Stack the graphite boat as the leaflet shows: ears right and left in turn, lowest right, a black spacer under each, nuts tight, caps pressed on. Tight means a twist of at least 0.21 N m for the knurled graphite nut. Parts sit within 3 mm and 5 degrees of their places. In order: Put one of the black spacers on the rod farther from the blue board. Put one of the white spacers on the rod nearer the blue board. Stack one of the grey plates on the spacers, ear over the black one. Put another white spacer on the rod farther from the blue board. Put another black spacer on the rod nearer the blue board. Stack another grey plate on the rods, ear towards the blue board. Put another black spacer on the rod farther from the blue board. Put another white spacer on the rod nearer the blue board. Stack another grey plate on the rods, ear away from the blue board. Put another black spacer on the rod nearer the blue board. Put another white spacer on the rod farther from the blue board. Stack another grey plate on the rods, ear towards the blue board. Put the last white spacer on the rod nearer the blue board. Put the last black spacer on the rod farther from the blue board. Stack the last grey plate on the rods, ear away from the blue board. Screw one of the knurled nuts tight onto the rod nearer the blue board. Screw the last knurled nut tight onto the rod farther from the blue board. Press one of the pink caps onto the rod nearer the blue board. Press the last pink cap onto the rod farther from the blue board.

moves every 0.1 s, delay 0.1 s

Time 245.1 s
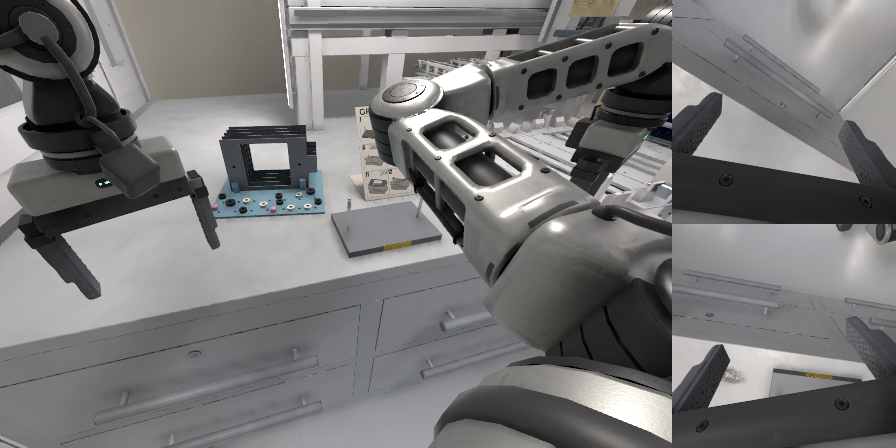C537 R590555336500600500421500438110e521523335 L449553303500600500421500438110e406506246 E462537

hold
E506499
E523498
E548496
E576494
E603492
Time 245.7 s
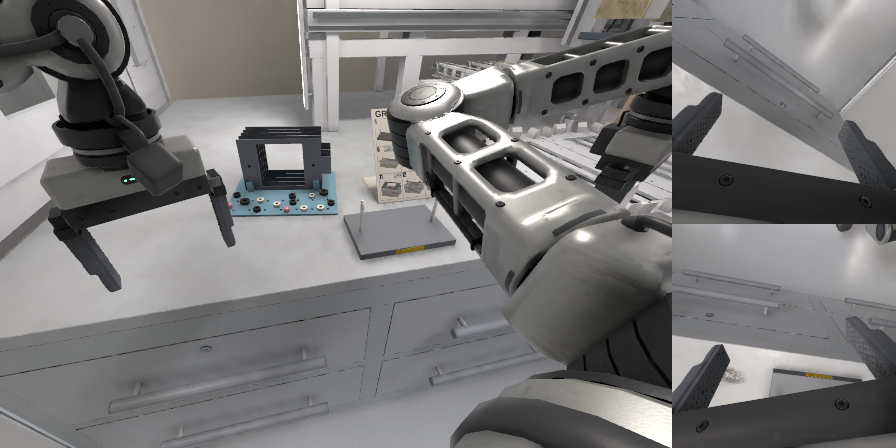C537 R599556329500600500417500445110e530523333 L456553306500600500417500445110e408506253 E467537

E627490
E647488
E661487
E669486
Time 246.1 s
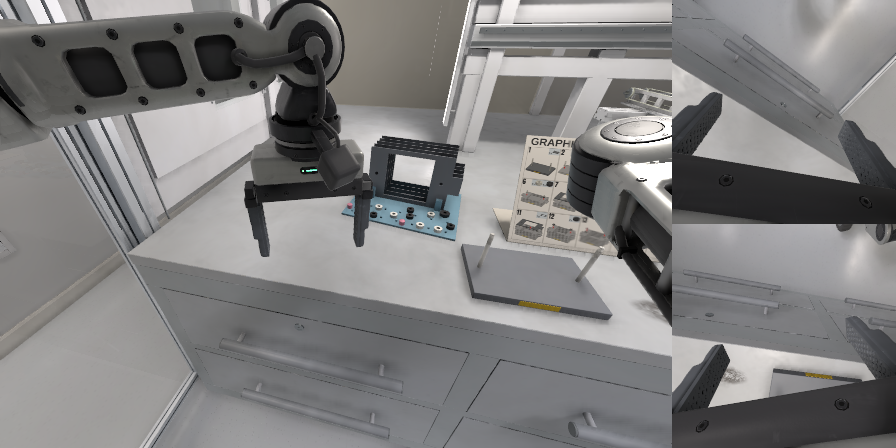C534 R635556268500600500400500492110e577524304 L499554317500600500400500492110e432507294 E496534

E671486
E667486
E657487
E641488
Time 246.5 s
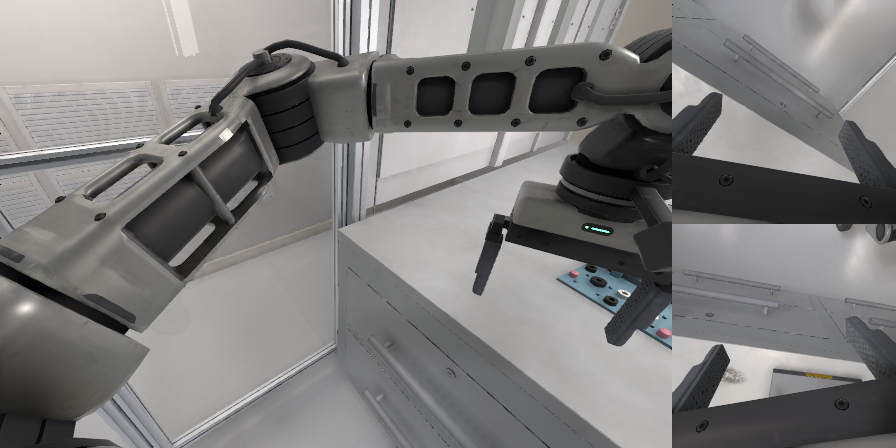C531 R622558155500600500426500567110e610526222 L566556288500600500426500567110e503508321 E543531

E620490
E594492
E565495
hold
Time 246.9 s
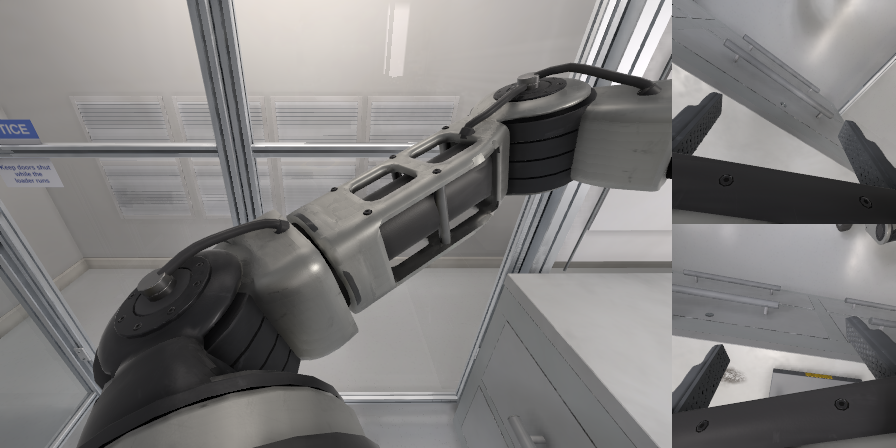C528 R577559107500600500465500594110e596527172 L587557251500600500465500594110e546509309 E570528

hold
hold
hold
hold
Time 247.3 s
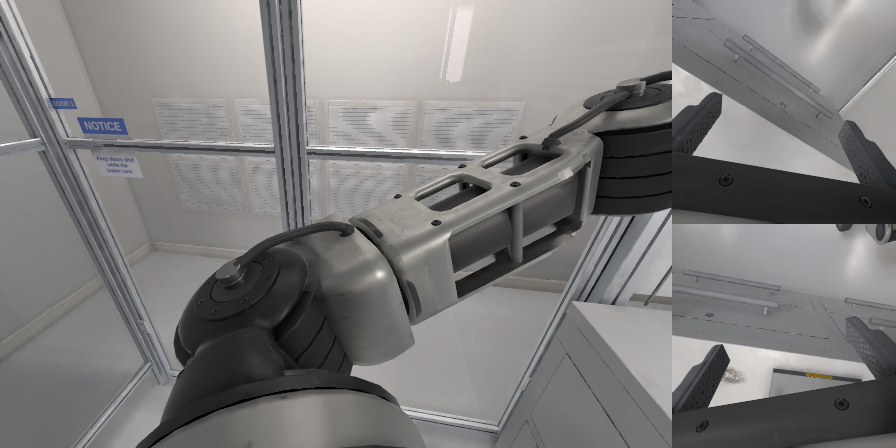C528 R561559098500600500477500597110e589527161 L590557240500600500477500597110e556510303 E577528

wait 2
R500501500 L500501500
R500506500e500506500 L500506500e500506500
R500514500e500515500 L500514500e500515500
R500522500e500521500 L500522500e500521500
R500526500e500524501 L500526500e500523501
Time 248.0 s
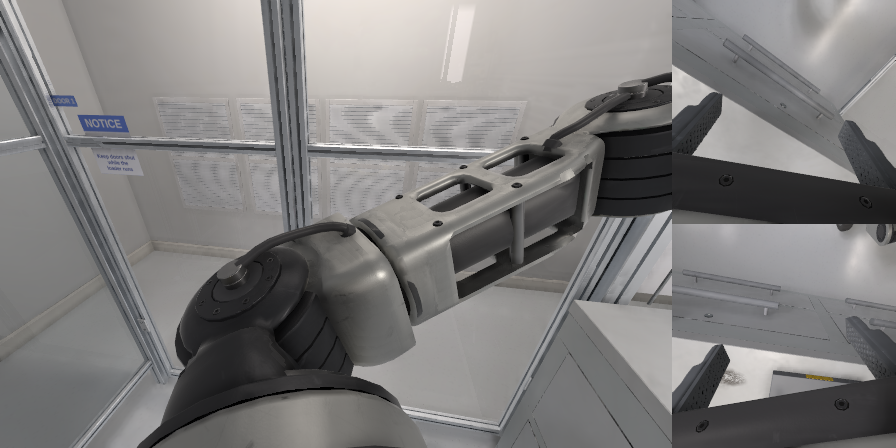C528 R561560098500600500477500597110e589527161 L590557240500600500477500597110e556510303 E577528

R500526500e500524501 L500526500e501524501
R500522500e500521500 L500522500e501522500
R500519500e500519500 L500519500e500519500
R500515500e500517500 L500515500e499517499
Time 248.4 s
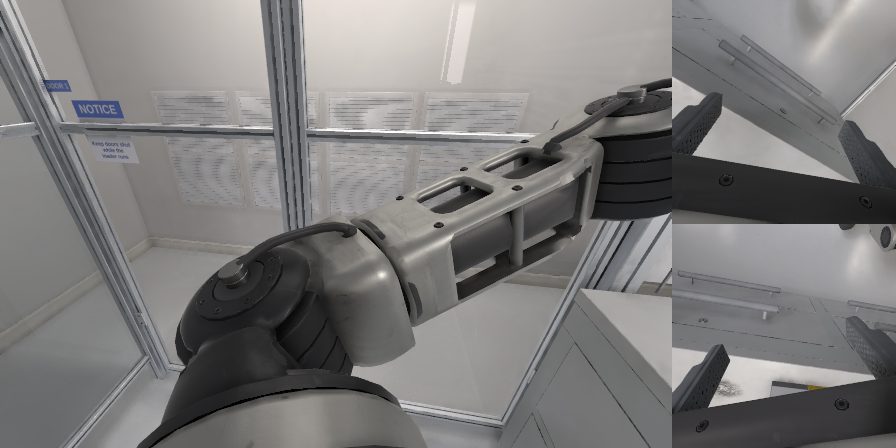C528 R561561098500600500477500597110e589529161 L590559240500600500477500597110e556512303 E577528

R500508500e499512499 L500508500e499512499
hold
hold
hold
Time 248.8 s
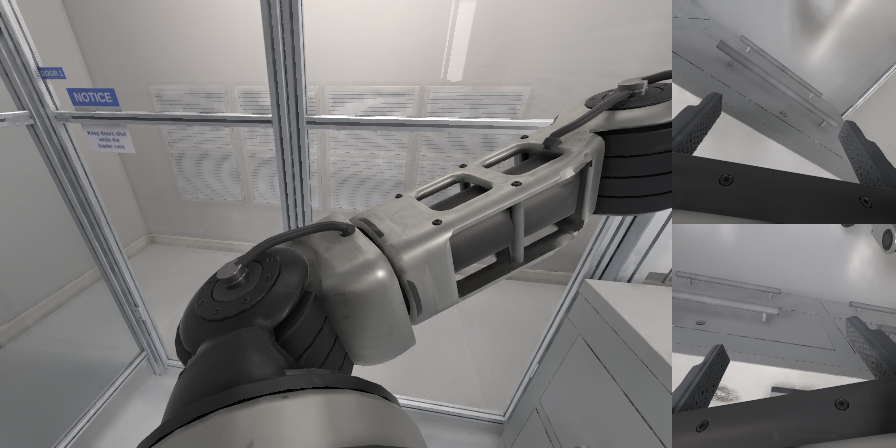C528 R561559098500600500477500597110e588527161 L590556240500600500477500597110e556509303 E577528

hold
hold
B501500495
B502500483
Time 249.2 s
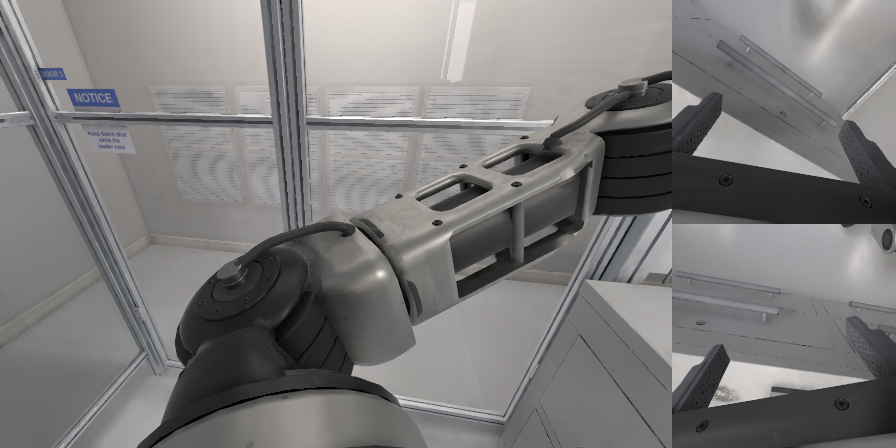C528 R561559098500600500477500597110e589527161 L590557240500600500477500597110e556510303 E577528

B504500469
L500500499 B505500455
R499500499 B506500444
L500500499 B507499436
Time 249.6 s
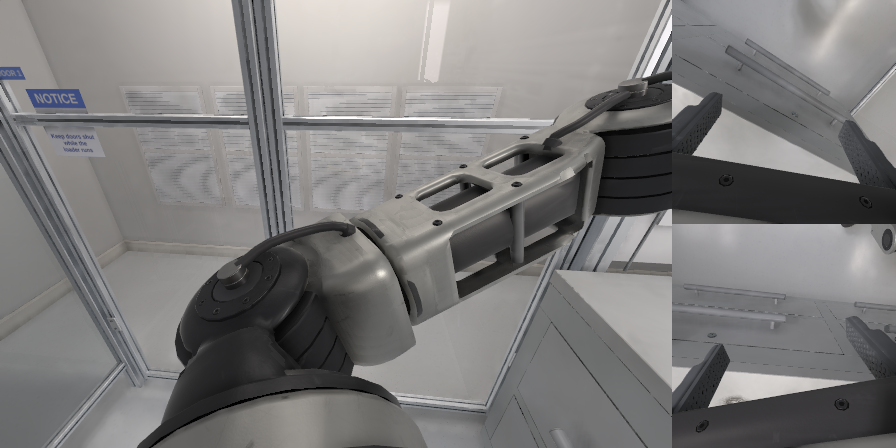C528 R561559098500600500477500597110e589527161 L590557239500600500477500597110e556510303 E577528

L500500499 B509499430
R500501499 B509499427
B509500426
B508500429
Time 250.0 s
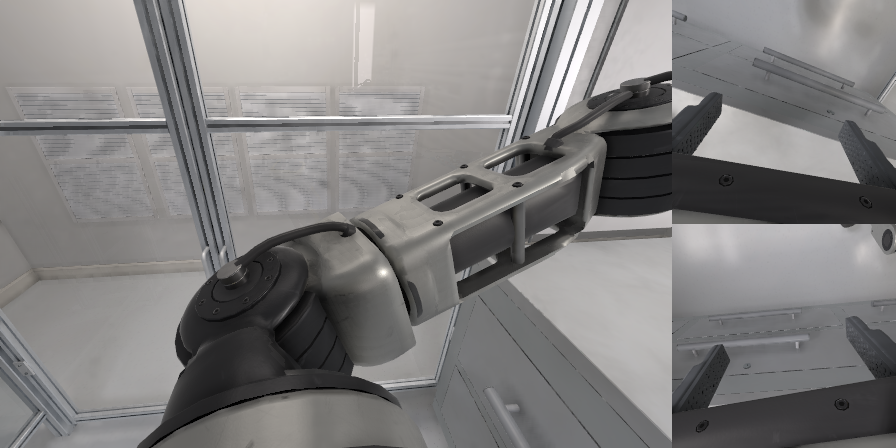C528 R561559098500600500477500597110e588527160 L590557239500600500477500597110e556510303 E577528

L500500500 B507500434
B507499442
R500500501 B506499452
B504500464
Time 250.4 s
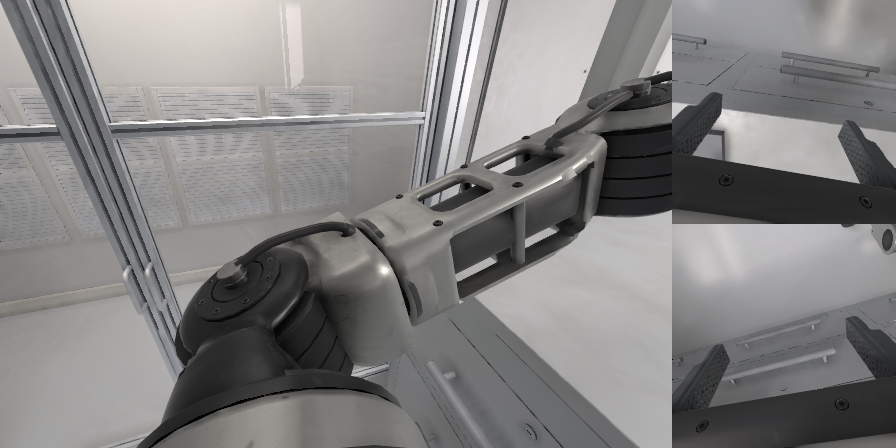C528 R561559098500600500477500597110e589527160 L590557239500600500477500597110e556510303 E577528

B502500478
R500499501 L499500501 B501500491
R502500501 L500500501 B502500494
B503500488
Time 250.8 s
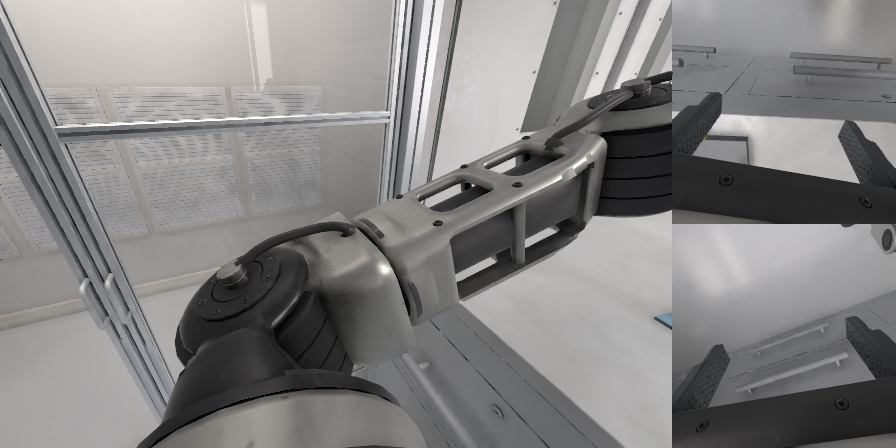C528 R561559098500600500477500597110e589527161 L590557239500600500477500597110e556510303 E577528

B505500479
R499500499 B507500470
R499500499 B510500461
B511500453
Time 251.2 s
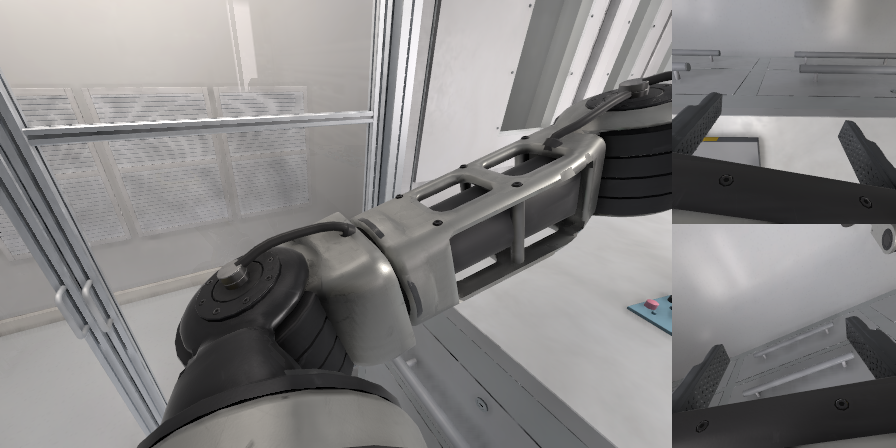C528 R561559098500600500477500597110e589527161 L590557239500600500477500597110e556510303 E577528

B513499446
R499500499 L500500499 B514499440
B516499434
B517499429
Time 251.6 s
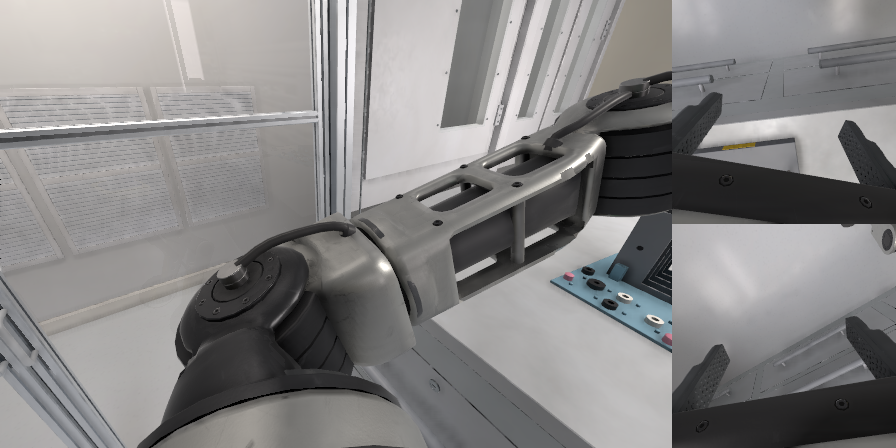C528 R561559098500600500477500597110e589527160 L590557239500600500477500597110e556510303 E577528

B518499425
B518499422
B519498419
B519498418
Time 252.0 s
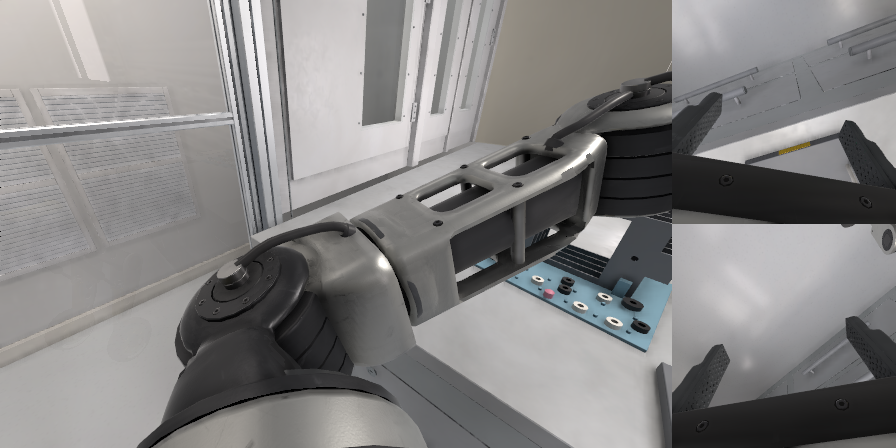C528 R561559098500600500477500597110e588527160 L590557239500600500477500597110e556510302 E577528

L500500499 B520498418
B519499419
B519499420
B518499422
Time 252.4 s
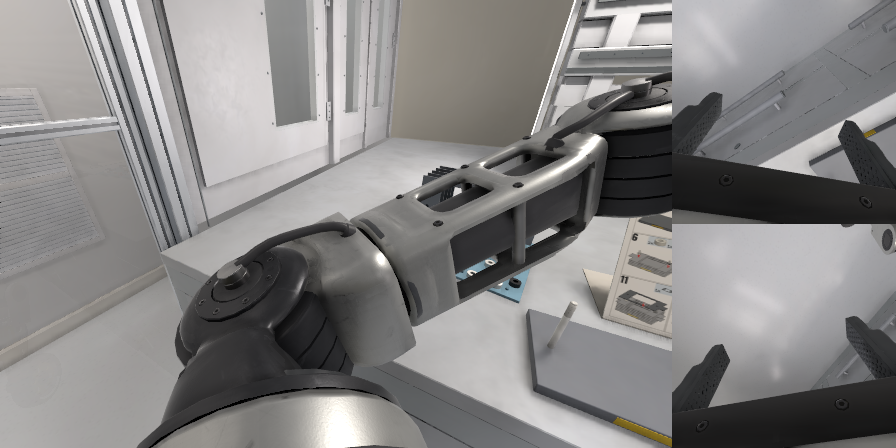C528 R561559098500600500477500597110e587527158 L590557239500600500477500597110e559510301 E577528

B518499426
B517499430
B515499435
B514499441
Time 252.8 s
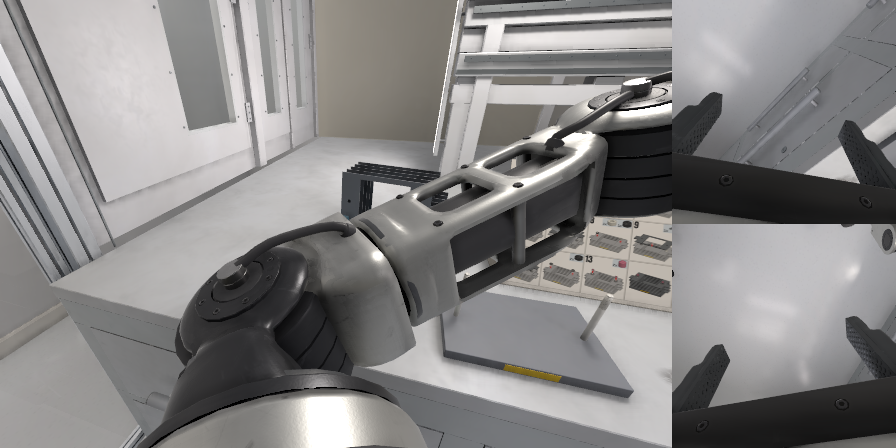C528 R561559098500600500477500597110e588527160 L590557239500600500477500597110e556510302 E577528

B512499448
L500500501 B511499455
B509500463
R500500501 B507500471
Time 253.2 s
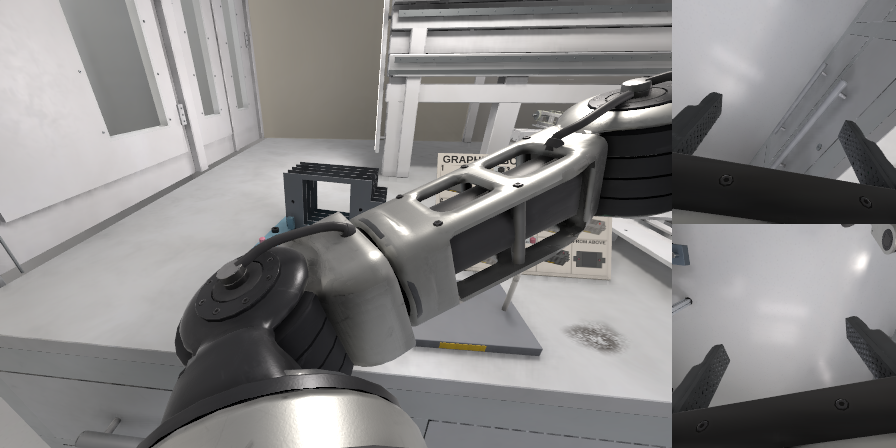C528 R561559098500600500477500597110e588527160 L590557239500600500477500597110e556510303 E577528

R501500501 B505500480
B503500488
R501500500 L500500501
hold
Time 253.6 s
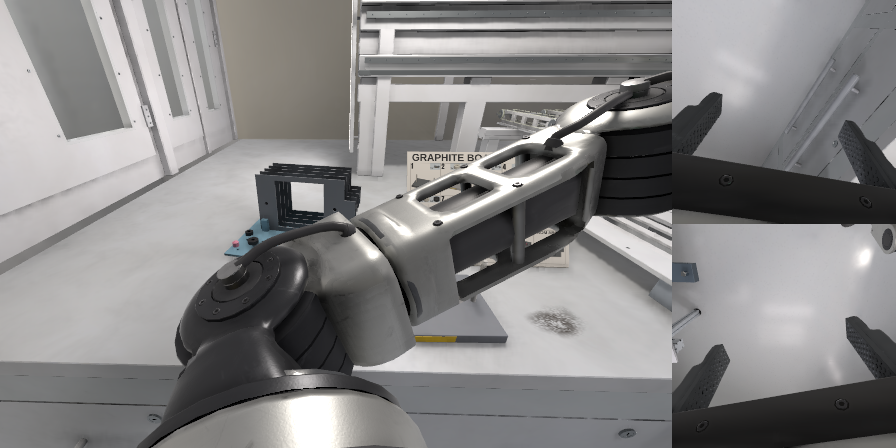C528 R561559098500600500477500597110e588527161 L590557239500600500477500597110e556510303 E577528

hold
hold
hold
hold
L499500498498500501500
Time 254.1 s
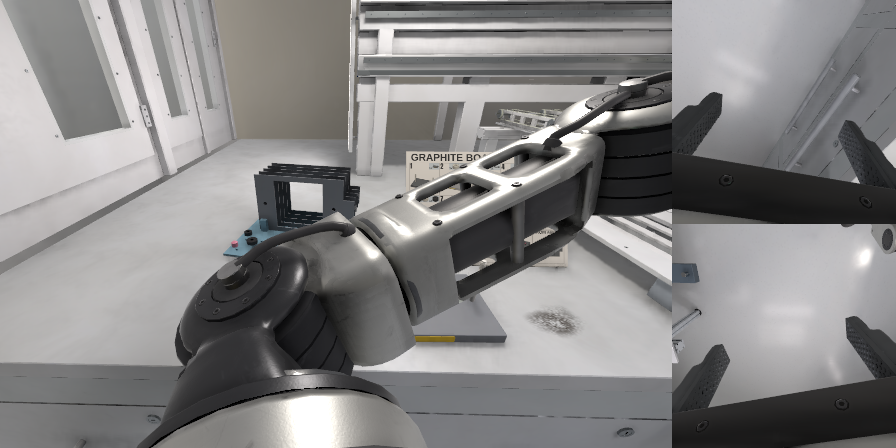C528 R561559098500600500477500597110e589527161 L590557240500600500477500597110e556510303 E577528

L497500495496500501500
L496501492495500502500e499500502
L495501489493500503500e499500502
L493499485490499504500e499501504
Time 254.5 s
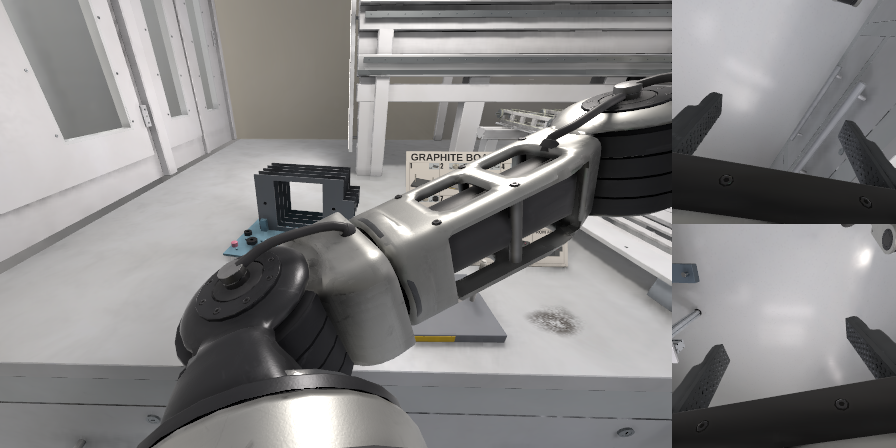C528 R561559098500600500477500597110e589527161 L588557237498600494477505597110e556510303 E577528

L491498483488499505500e499503506
L490496480486498506500e499503506
L490494478484498507500e499504506
L489491475482497508500e499505507
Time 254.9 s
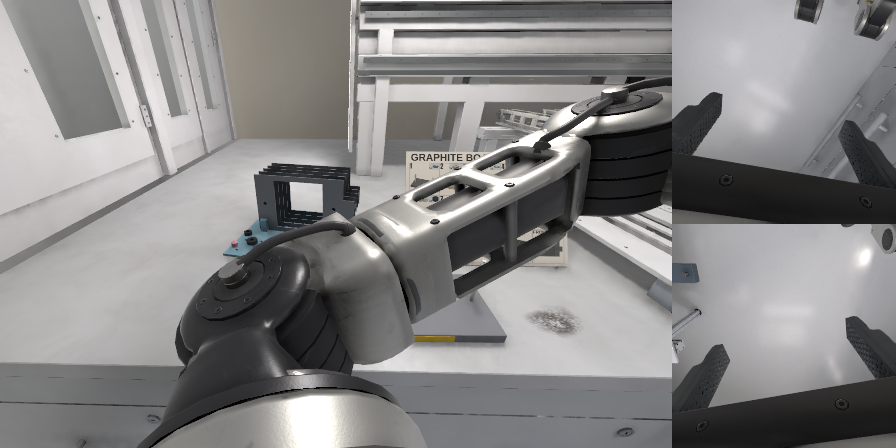C528 R561559098500600500477500597110e589527161 L584555228489595472473524593110e555511306 E577528

L489488474480496509500e498505509
L489483473478495510500e498504509
L491478472477493510500e497505510
L493472472476491511500e497506510
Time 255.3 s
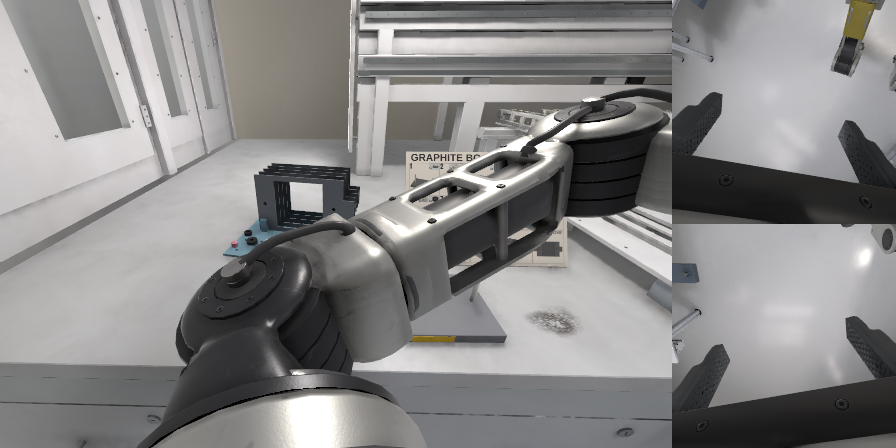C528 R561559098500600500477500597110e589527161 L580550217481582446463545581110e555513309 E577528

L496467474475490513500e497507511
L501463477474488515500e496508513
L507459481473486516500e495508514
L512456486473484517500e495508513
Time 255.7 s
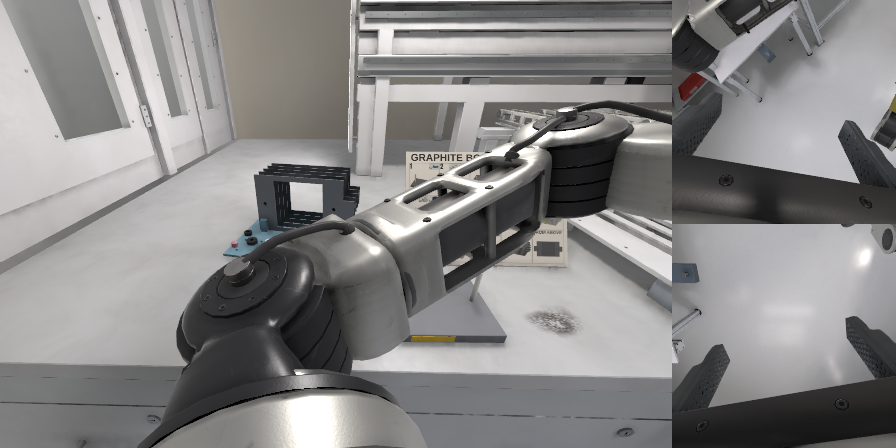C528 R561559098500600500477500597110e589527161 L579535207479552417441561553110e553515313 E577528

L520454492473481518500e495509513
L528455500474479520500e495509513
L535458508475478522500e494509514
L541464516476476524500e494509513
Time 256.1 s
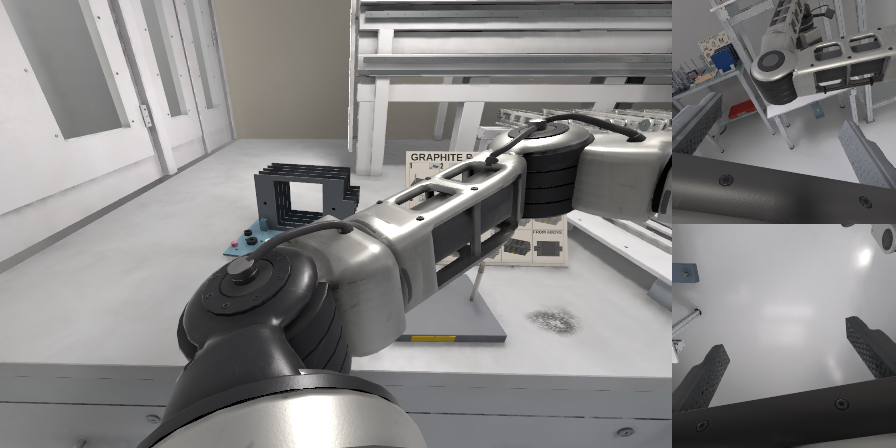C528 R561559098500600500477500597110e588527161 L589515205498512401415552508110e551518318 E577528

L547472524477474526500e492510515
L551482532479473528500e493511513
L554495540481472531500e492512514
L552508547483472533500e491510514
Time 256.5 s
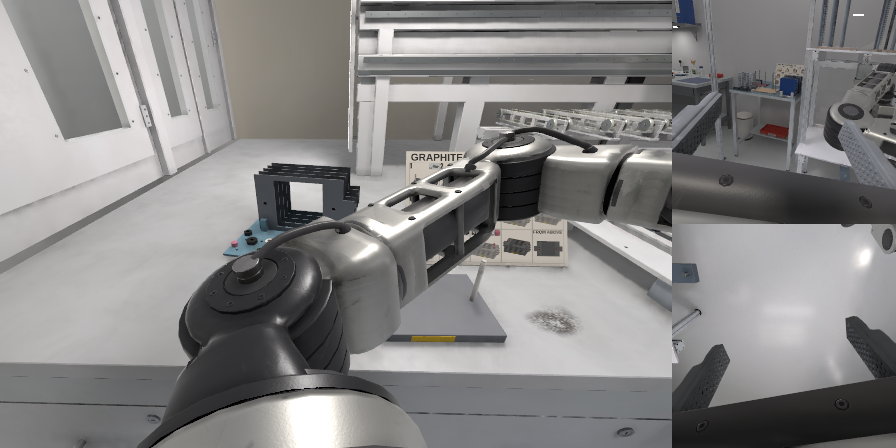C528 R561559098500600500477500597110e589527161 L613505219543486411410503456110e547523326 E577528

L547522555485472535500e488512517
L538534561486472537500e486514518
L527546566488474539500e482518521
L512552571488476540500e477522524
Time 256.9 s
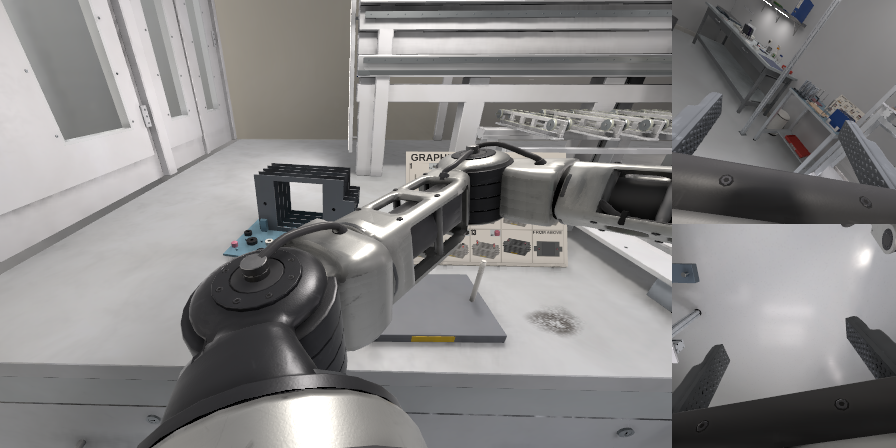C528 R561559098500600500477500597110e588527161 L628516241576500435441455432110e543527331 E577528

L494554576489479540500e469522528
L477551578489482537500e460524529
L463544575490485533500e452524529
L453535570493487528500e447518526
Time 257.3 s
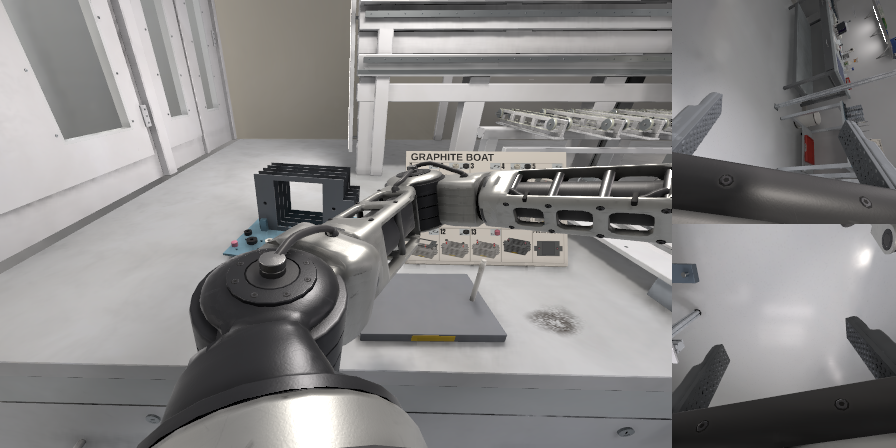C528 R561559098500600500477500597110e588527161 L623538274582537456498425434110e529537343 E577528

L446530567497489526500e446512521
L441527568501489526500e444504517
L440524569506488527500e451496512
L444518569509486527500e462492507
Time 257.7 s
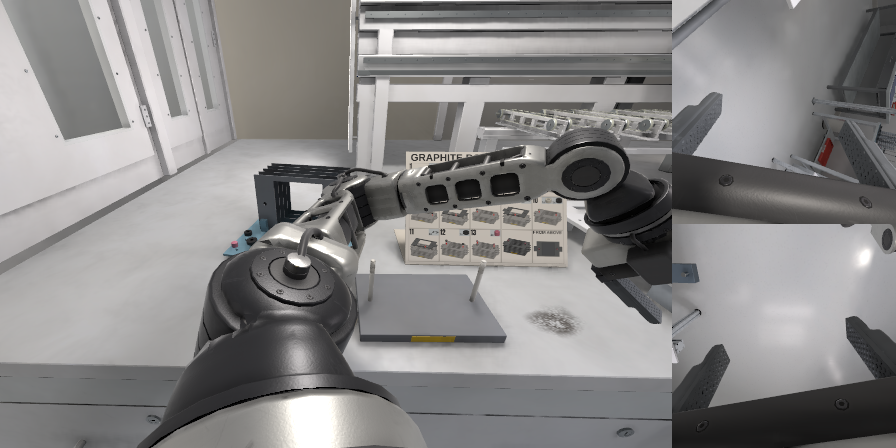C528 R561559098500600500477500597110e589527161 L599551303568566468538430439110e505543352 E577528

L449512569511484526500e472491504
L451506572512482524500e477488502
L447499577513478524500e479490501
L436492586513474523500
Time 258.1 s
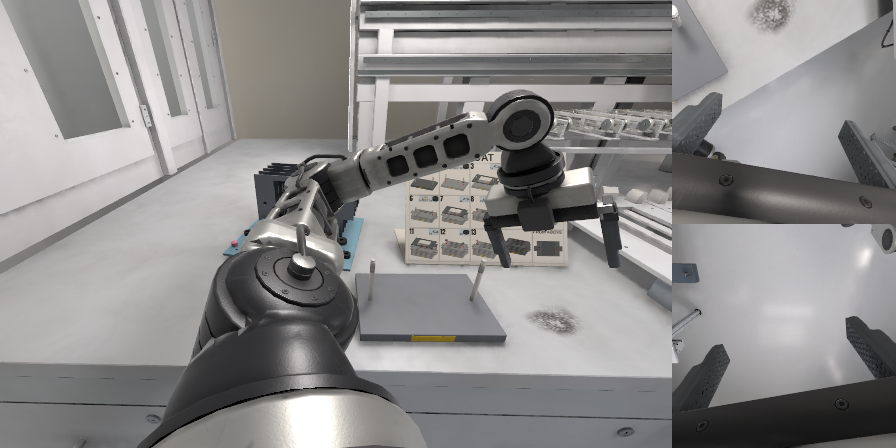C528 R561559098500600500477500597110e588527161 L576556333543590494574461445110e491538355 E577528

L430488585512474519500
L433486572511478512500
L441487558510483506500e456485492
L447488549509487503500
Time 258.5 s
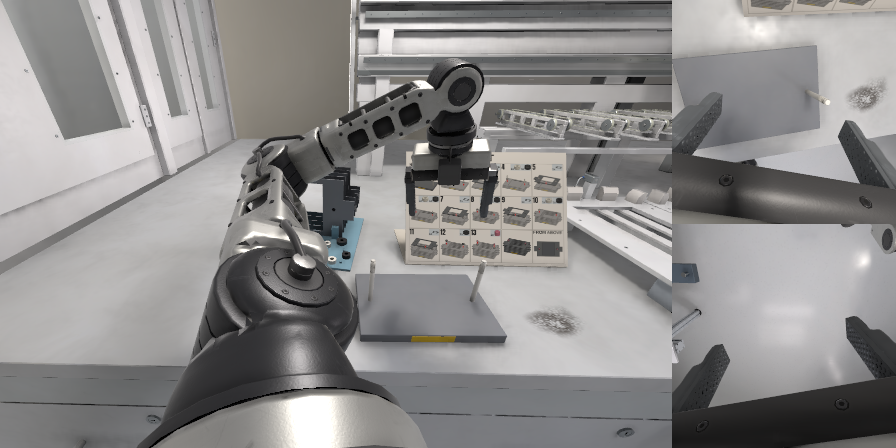C528 R561559098500600500477500597110e589527161 L547551365519596520595488470110e475531353 E577528

L449489542508489501500
L450491536508490501500
L450491531508490501500
L450491527507491501500
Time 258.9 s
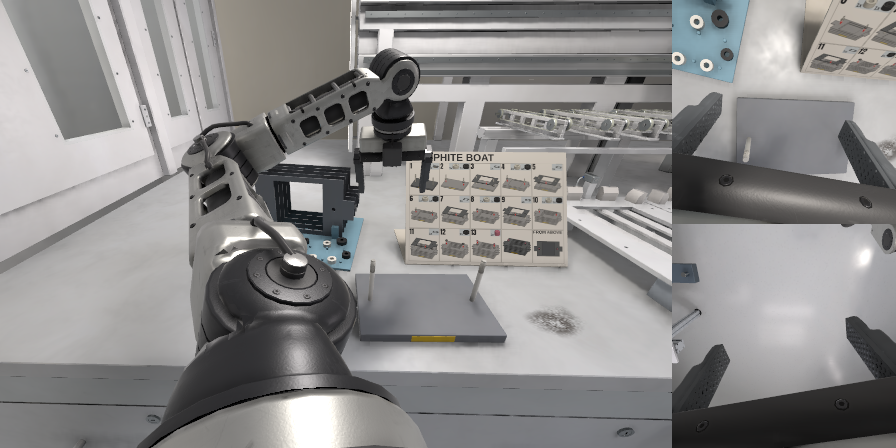C528 R561559098500600500477500597110e589527161 L525547382512594533599492485110e457526347 E577528

L450491523506492502500
L450492519505492502500
L452492516505492501500
L454493513505492502500
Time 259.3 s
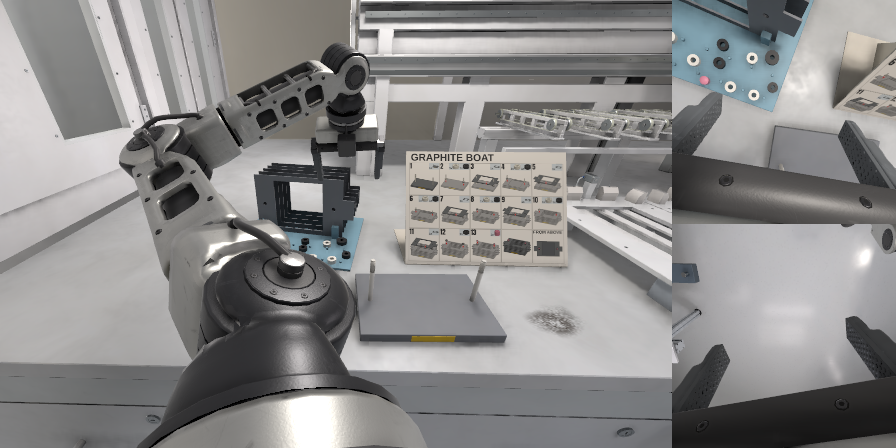C528 R561559098500600500477500597110e588527161 L503543392506591542600495497110e443522338 E577528

L457494510504493502500
L460495507504494502500
L462495505503494502500
L465496503503495501500
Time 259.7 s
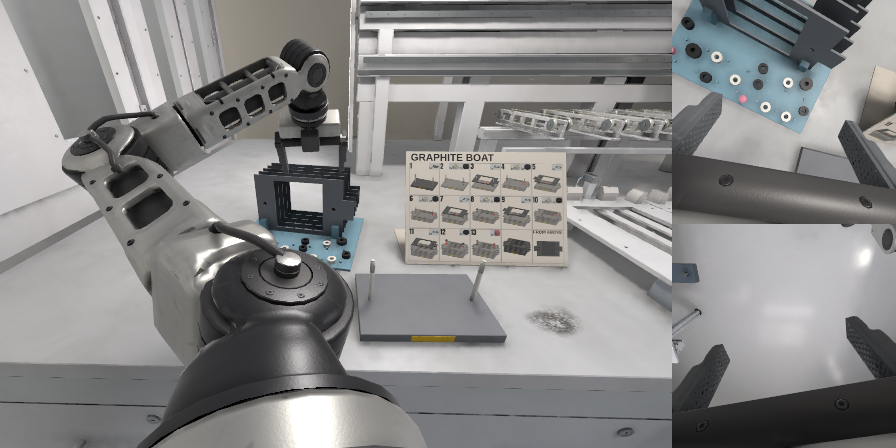C528 R561559098500600500477500597110e589527161 L485541395499588548600498506110e434521329 E577528

L469497502503496501500e487496482
L473497501502496501500
L477497500501496501500
L481498500501497501500
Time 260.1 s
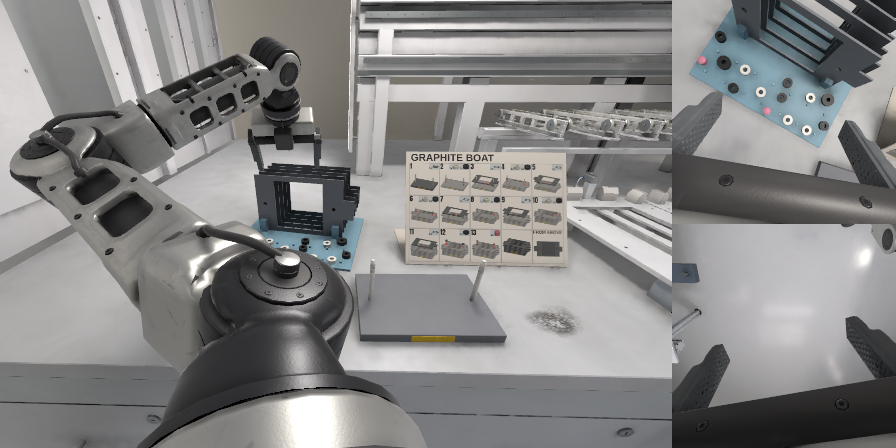C528 R561559098500600500477500597110e589527161 L472539396495586551599499513110e429520321 E577528

L485499500501498501500
L489499500501498501500
L493499500
hold
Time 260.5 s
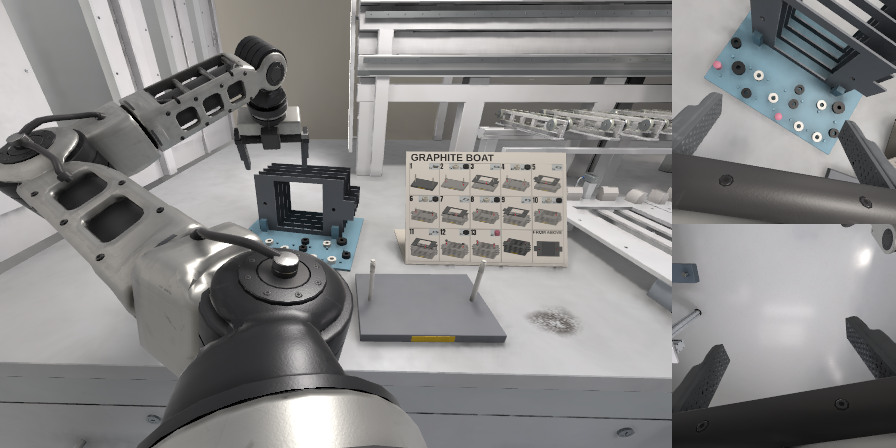C528 R561559098500600500477500597110e589527161 L466539396492585551599500516110e427520318 E577528

hold
L501501500500500500460
L509507501500501500460
L519515504499503500460
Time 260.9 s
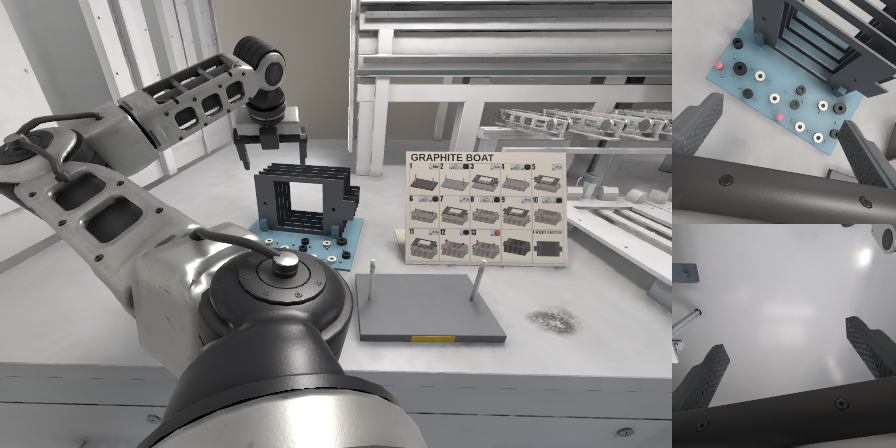C528 R561559098500600500477500597110e589527161 L466539396492585552599500516092e426520318 E577528

L530524507498505500460
L538531508497506500468
L541536507497507500500
L539539506497507500500
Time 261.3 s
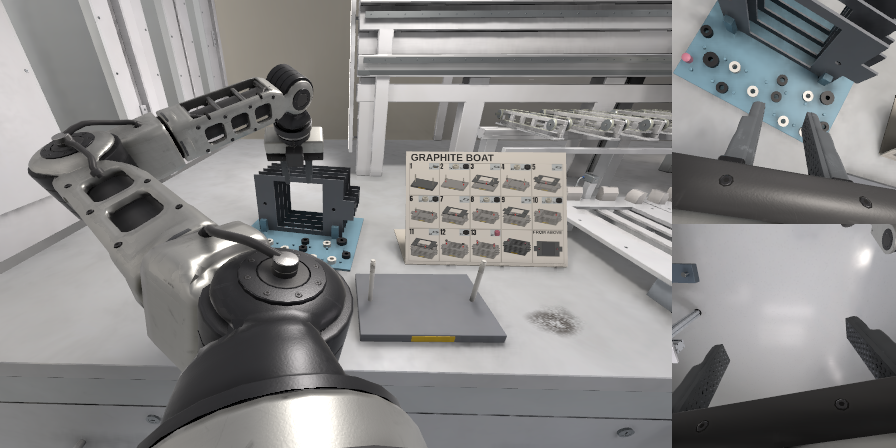C528 R561559098500600500477500597110e588527161 L482552399496587549600500507036e432522326 E577528

L536542505498506500500
L534544505498506500500
L532545504498506500500
L529546503498506499500
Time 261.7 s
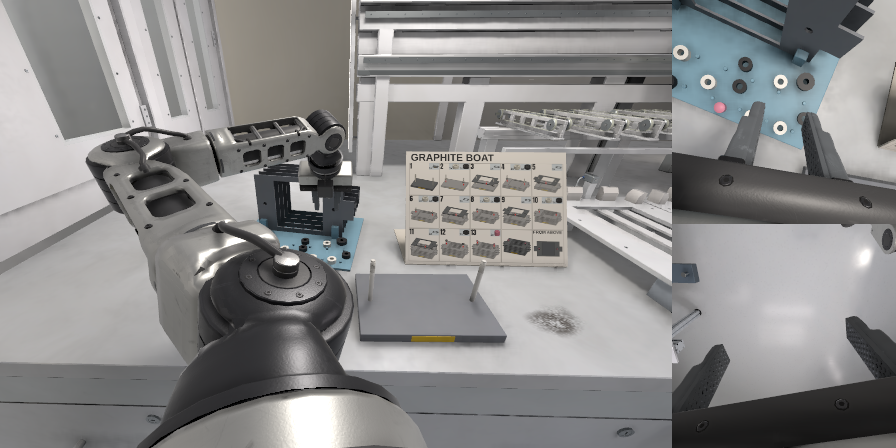C528 R561559098500600500477500597110e589527161 L495569402500589546600501499036e437524332 E577528

L525548502498505499500e516509515
L520547502499504500500e514510513
L512539501499503500500
L505528500
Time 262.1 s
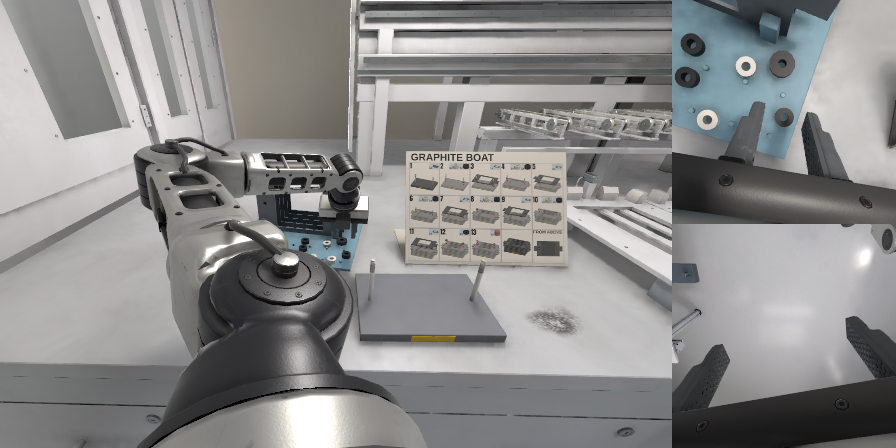C528 R561559098500600500477500597110e588527160 L505591402503590543600500491036e445528339 E577528

L500515500
hold
hold
hold
L501507500
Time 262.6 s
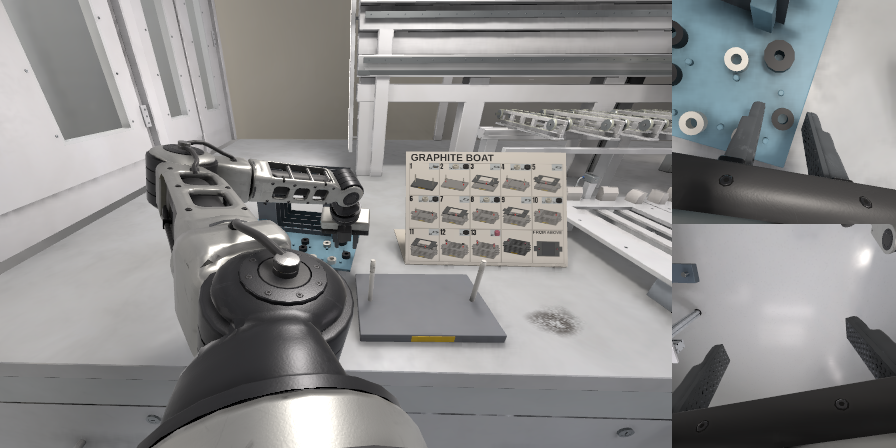C528 R561559098500600500477500597110e589527161 L505595403503590543600500491036e445528340 E577528

L501515500
L501518500
L501516499
L500510500
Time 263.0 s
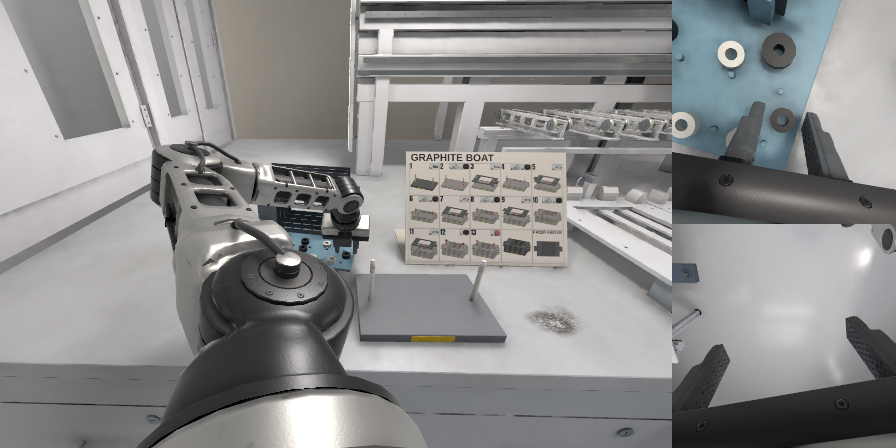C528 R561559098500600500477500597110e589527161 L506601403504590543600500491036e447528341 E577528

hold
L500500500
hold
L500500500500500500464
hold
